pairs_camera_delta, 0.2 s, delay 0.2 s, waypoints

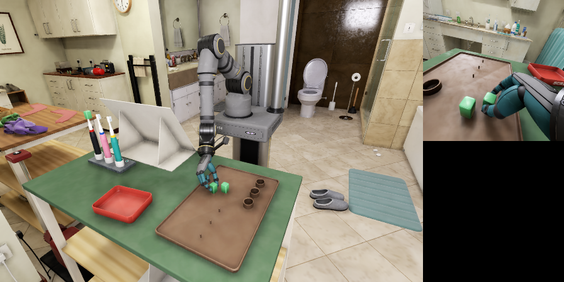R 5 160 775, 45 90 1, -67 34 -66, 11, tips 13 22 104, 13 56 105, 5 36 62. Base. Camera 507, -4 -90 -43

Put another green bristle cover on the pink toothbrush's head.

position x=-1 y=-1 z=+0 rotation rx=-0.4 ry=-0.3 rz=-0.2 grip=-11 thumb thumb_x=+0 thumb_y=+9 thumb_z=-2 index index_x=+1 index_y=-10 index_z=-2 middle middle_x=+0 middle_y=+0 middle_z=-2 | base forward=+0 left=+1 turn_left=+0.0
